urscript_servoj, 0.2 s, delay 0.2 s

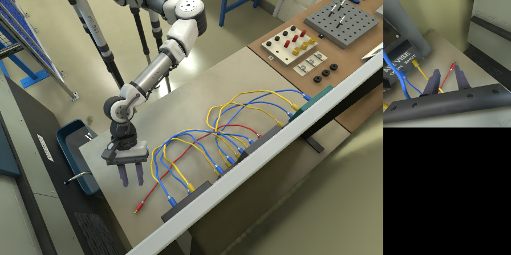R joints -17 98 97 91 119 54 -57, 867 -339 145, 62 -35 -71, -50 -87 -1, 35. Torso joints 676. Base. Camera 1066 -259 769, -35 24 -90, 58 82 -1
servoj([-0.2969, 1.7075, 1.6887, 1.5862, 2.0838, 0.9348, -1.0024])
rq_move(175)
set_torso([0.676])
set_base([0.000, 0.000, 0.0000])

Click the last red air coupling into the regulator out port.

servoj([-0.2950, 1.5626, 1.7672, 1.5055, 2.1120, 0.7287, -0.7964])
set_base([0.000, 0.000, 0.0002])
